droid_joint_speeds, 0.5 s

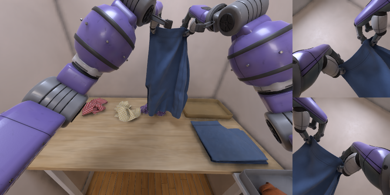R joints 102 32 -33 91 33 -57 22, 696 -165 1356, 80 14 -59, 57 18 80, 1, tips 16 40 123, 24 55 126, 6 56 125, -10 43 56. L joints 111 6 -43 79 14 -66 25, 694 -34 1366, 79 -4 -61, -57 32 -75, 0, tips 16 -41 124, 23 -55 126, 6 -53 125, -10 -43 56. Torso joints 444. Base. Head 0 32. Camera 171 0 1351, 85 0 -52, 0 -100 0

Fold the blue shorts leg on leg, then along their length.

[0.01, 0.13, 0.07, -0.24, 0.31, 0.18, -0.23, 1.00, 0.000, 0.000, 0.000, 0.000, 0.000, 0.000, 0.000, -0.002, 0.000, 0.000, 0.000, 0.000, 0.27, -0.25, -0.26, -0.52, 0.03, 0.17, 0.10, 1.00, 0.000, 0.000, 0.000, 0.000, 0.000, 0.000, 0.000, 0.000, 0.000, 0.000, 0.000, 0.000, -0.003, 0.000, 0.000, 0.000, 0.00, 0.00]
